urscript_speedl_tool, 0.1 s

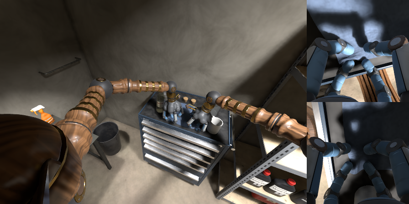R 301 720 566, -15 99 7, 93 12 34, 43, tips 0 -33 176, 30 0 175, 1 30 174, -30 -1 175. L 152 722 632, 14 98 -10, 98 -12 18, 35, tips 0 30 175, 24 0 173, 0 -25 173, -26 0 173. Camera 1697, 0 65 76, 100 0 0

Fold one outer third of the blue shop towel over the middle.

speedl(in_tool([-0.002, 0.016, -0.005, 0.00, 0.00, 0.00]), a=5) # right
rq_move(210) # right
set_thumb([0.000, -0.022, 0.008]) # right
set_index([0.026, 0.000, 0.023]) # right
set_middle([-0.001, 0.035, 0.018]) # right
set_ring([-0.032, -0.001, 0.018]) # right
speedl(in_tool([0.007, 0.003, -0.002, 0.00, 0.00, 0.00]), a=5) # left
rq_move(213) # left
set_thumb([0.000, 0.016, 0.007]) # left
set_index([0.034, 0.000, 0.015]) # left
set_middle([0.002, -0.023, 0.015]) # left
set_ring([-0.025, 0.000, 0.008]) # left
